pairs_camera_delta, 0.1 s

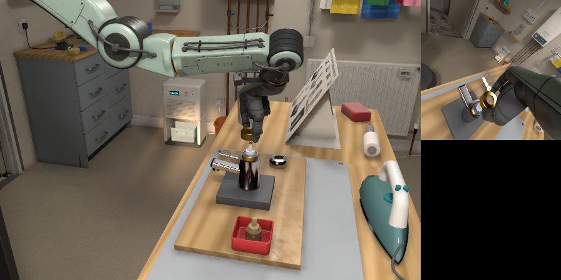R 104 -23 1014, 0 91 42, -24 -41 88, 25, tips 20 29 148, 20 91 150, 8 54 75, -13 51 67. Base. Camera 607, 0 -91 -42

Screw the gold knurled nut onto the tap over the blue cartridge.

position x=+0 y=+3 z=-2 grip=-15 thumb thumb_x=+1 thumb_y=+14 thumb_z=-3 index index_x=+2 index_y=-16 index_z=-3 middle middle_x=+0 middle_y=+0 middle_z=+0 ring ring_x=+0 ring_y=+0 ring_z=+0 | base forward=+0 left=+0 turn_left=+0.0
